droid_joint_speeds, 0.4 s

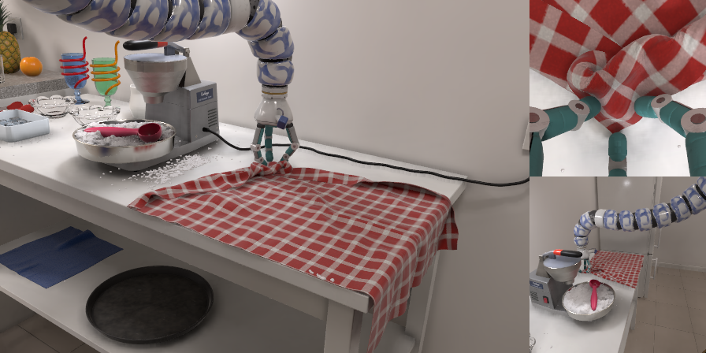R joints 49 14 -27 9 -37 -31 -114, 802 -300 20, 0 0 -100, -26 96 0, 35, tips 0 -26 146, 22 13 147, -22 13 147. Torso joints 755. Camera -137 -893 406, 78 51 -36, 56 -83 3

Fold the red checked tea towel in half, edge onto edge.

[0.00, 0.00, 0.00, 0.00, 0.00, 0.00, 0.00, 0.87, 0.000, 0.015, 0.001, -0.012, -0.007, 0.000, 0.013, -0.007, 0.000, 0.000]
